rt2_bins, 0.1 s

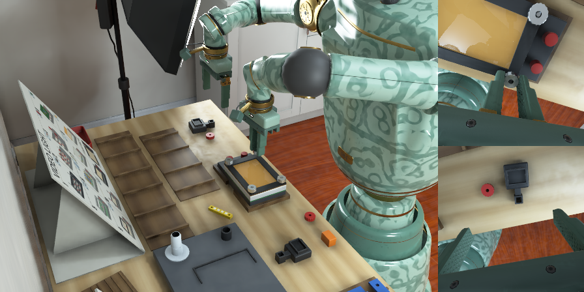R 347 -366 118, 1 0 -100, 2 -100 0, 110. L 333 -135 72, 1 1 -100, 14 -99 0, 18. Base. Camera 871 808 825, -34 -75 -57, -91 42 -1

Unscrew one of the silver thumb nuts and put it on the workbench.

0 128 128 128 128 128 128 0 129 129 133 128 129 122 231 128 128 128
